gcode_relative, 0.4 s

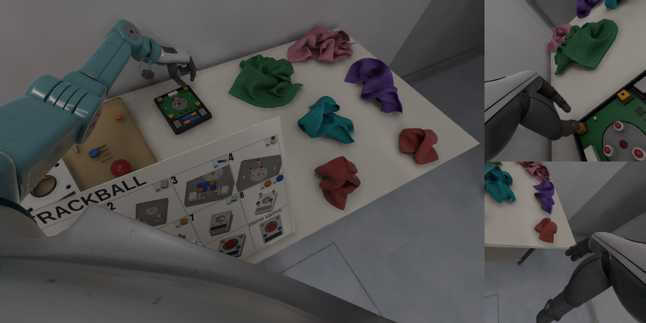R 392 -410 189, 0 0 -100, 100 0 0, 96, tips 15 -12 123, 21 106 124, 4 106 125. L 631 401 49, 11 -6 -99, -82 55 -12, 8, tips 15 -31 124, 15 -64 125, 7 -43 70. Base. Head 20 60. Camera 123 23 569, 47 17 -87, 34 -94 0

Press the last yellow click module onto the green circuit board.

T2 G91 G1 X1.5 Y-1.4 Z0.1 A0.0 B0.0 C0.0 S7.8
T2 M100 (middle) -0.1 1.2 2.3
